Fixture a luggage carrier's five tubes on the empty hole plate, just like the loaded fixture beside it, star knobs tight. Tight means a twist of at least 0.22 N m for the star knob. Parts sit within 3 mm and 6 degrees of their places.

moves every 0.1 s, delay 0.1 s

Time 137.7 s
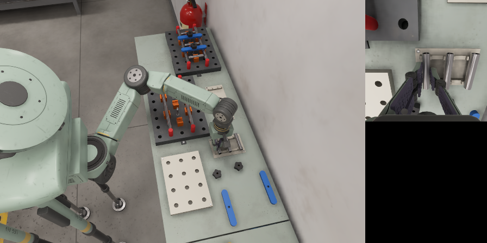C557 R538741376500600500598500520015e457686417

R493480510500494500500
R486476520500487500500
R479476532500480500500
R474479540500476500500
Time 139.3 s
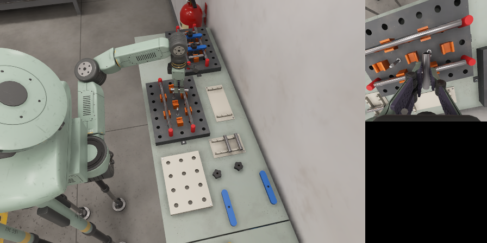C557 R495720439500600500504500600015e409682423

R483510526500486500500
R488512518501492500500
R494513509501496500500
R498512502
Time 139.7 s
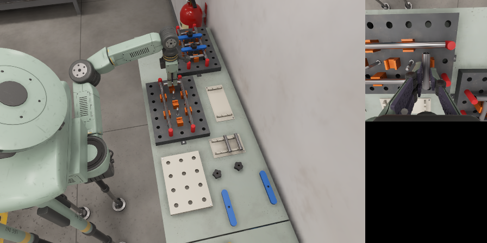C557 R487725452500600500481500598015e403684423

R500507500
hold
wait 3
R501500500
R501502500
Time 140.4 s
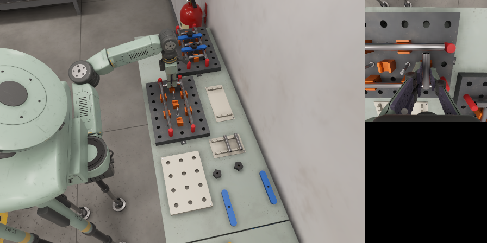C557 R487727452500600500480500598015e403685423

R501504500
R500505500
R500506500
R500506500
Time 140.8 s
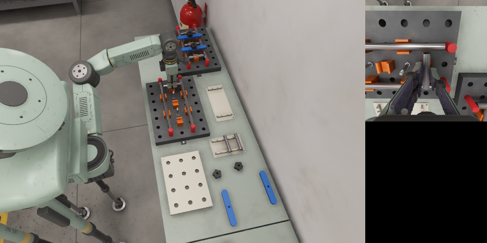C557 R487729452500600500480500598015e403686424

R500506500
R500504500
hold
hold
